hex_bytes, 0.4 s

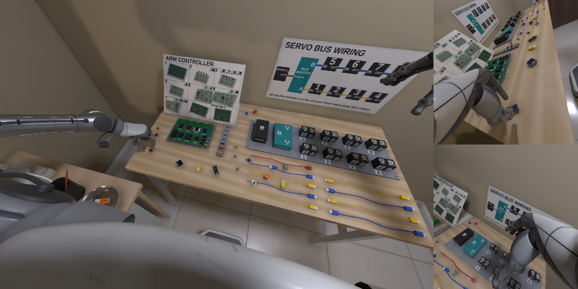R 486 260 350, -30 96 2, 8 0 100, 104, tips 9 -10 133, 25 112 135, 6 113 135, -11 113 131. L -321 606 424, 3 100 1, -92 3 -39, 13, tips 15 -30 134, 16 -71 135, 7 -47 80, -11 -43 71. Base. Head 14 54. Camera 650, 0 81 58, 100 0 0

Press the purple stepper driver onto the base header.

80080080080080080000080080080080080080080080080080080080080A8089557E37F8804E5E7FB7EE7FF802821801800800800800800800800800800800800
